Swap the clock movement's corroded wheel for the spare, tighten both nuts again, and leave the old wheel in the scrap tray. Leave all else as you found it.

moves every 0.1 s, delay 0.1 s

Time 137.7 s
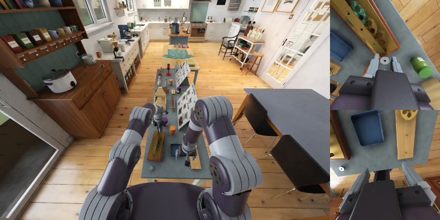C545 R531684325500600500600500500094e534558309 L486691388500600500450500586035e471592334

L499499499500556500500
L499499498500557500500
L500499498500557500500
L500499499500557500500
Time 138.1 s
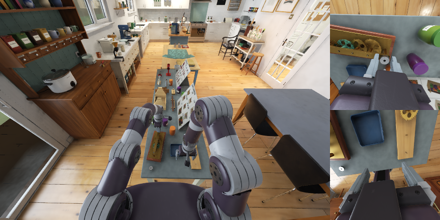C545 R531684325500600500600500500094e534558309 L486691388500600500529500596035e471592334

L500499499500557500500
L500499499500557500500
L500499499500557500500
L500499499500557500500
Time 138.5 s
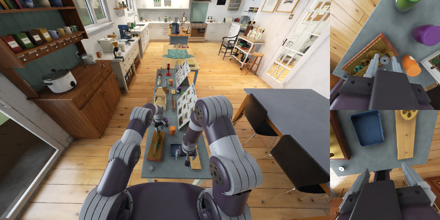C545 R531684325500600500600500500094e534558309 L486691388500600500590500543035e471592334

L500499499500556500500
L499499499500556500500
L499499499500557500500
L499499499500557500500
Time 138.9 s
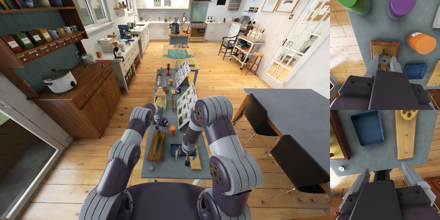C545 R531684325500600500600500500094e534558309 L486691388500600500592500462035e471592334

L500499498500557500500
L500499498500557500500
L500499499500557500500
L500499499500557500500
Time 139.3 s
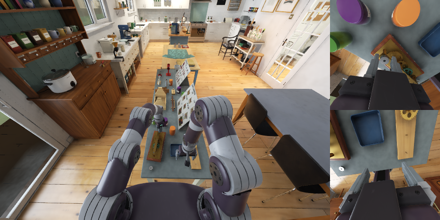C545 R531684325500600500600500500094e534558309 L486691388500600500533500406035e471592334

L499499499500557500500
L499499499501551500500
L500499499501542500500
L500499499500528500500
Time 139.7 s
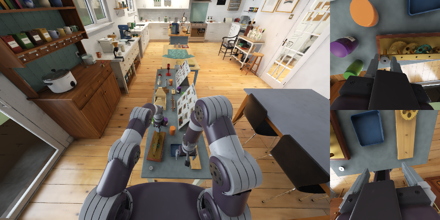C545 R531684325500600500600500500094e534558309 L486691388500600500454500411035e471592334

L500499499500513500500
hold
hold
L500499499500500500486
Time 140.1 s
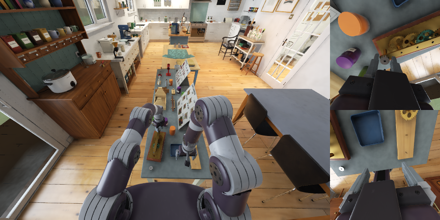C545 R531684325500600500600500500094e534558309 L486691388500600500433500425035e471592334

hold
hold
hold
L500499499500492500500
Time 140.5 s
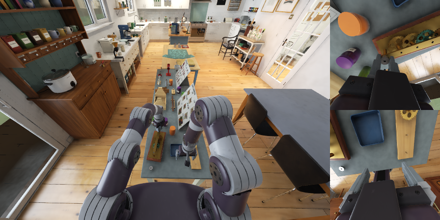C545 R531684325500600500600500500094e534558309 L486691388500600500433500426025e471593334

L500499499500480500496
L500499499500465500500
L500499499500452500500
L499499499500445500500
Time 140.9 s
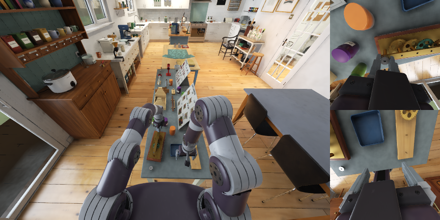C545 R531684325500600500600500500094e534558309 L486691388500600500456500410024e471593334

L499499499500444500500
L499499499500443500500
L499499499500443500500
L500499499500443500500
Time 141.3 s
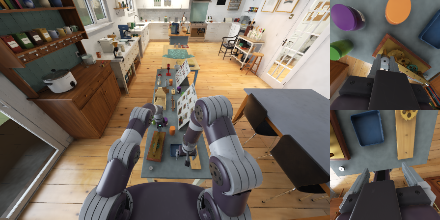C545 R531684325500600500600500500094e534558309 L486691388500600500536500407024e471593334

L500499499500443500500
L500499498500443500500
L500499498500443500500
L500499498500444500500
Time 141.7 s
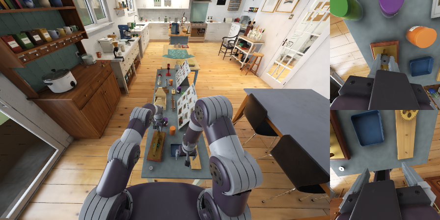C545 R531684325500600500600500500094e534558309 L486691388500600500593500464024e471593334

L500498498500443500500
L500498498500443500500
L500499498500443500500
L501498498500443500500
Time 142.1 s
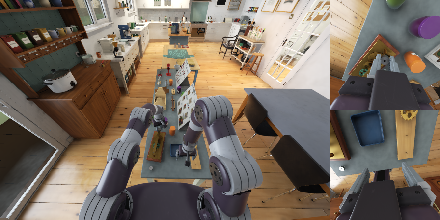C545 R531684325500600500600500500094e534558309 L486691388500600500589500545024e471593333

L501498498500443500500
L501498499500443499500
L500498499500443499500
L500498499500443500500
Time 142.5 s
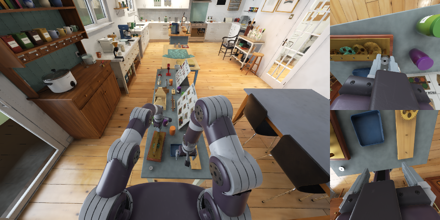C545 R531684325500600500600500500094e534558309 L486691388500600500526500597024e471593333

L500498499500444500500
L501498499500449500500
L501498499500457500500
L501498499500471500500
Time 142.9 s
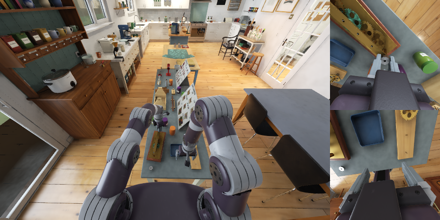C545 R531684325500600500600500500094e534558309 L486691388500600500448500586024e471593333

L500498499501487500500
hold
L500498499500500500500
hold
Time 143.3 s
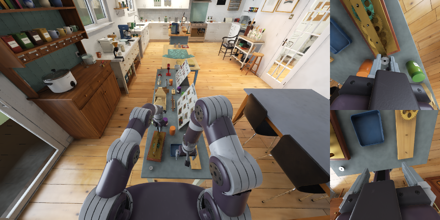C545 R531684325500600500600500500094e534558309 L486691388500600500428500569024e471593333

hold
L500498499500500500514
L500498499500500500511
hold
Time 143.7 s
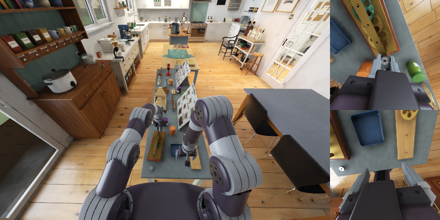C545 R531684325500600500600500500094e534558309 L486691388500600500428500569033e471593333

L500500498
L500500499500507500500
L500500499500520500500
L500499499500535500500
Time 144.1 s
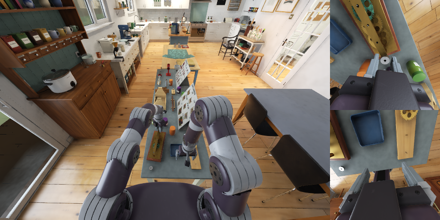C545 R531684325500600500600500500094e534558309 L486691388500600500430500572035e471593333

L499499498500548500500
L499499499500554499500
L499499499500556499500
L500499499500557500500
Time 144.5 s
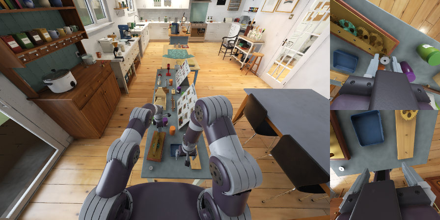C545 R531684325500600500600500500094e534558309 L486691388500600500487500599035e471593333

L500499499500558500500
L500499499500557500500
L500499499500556500500
L500498499500557500500
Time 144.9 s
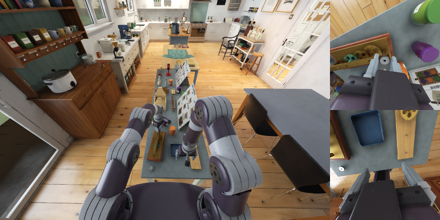C545 R531684325500600500600500500094e534558309 L486691388500600499565500576035e471593333

L500499498500557500500
L500499498500557500500
L499499499500557500500
L499499499500556500500
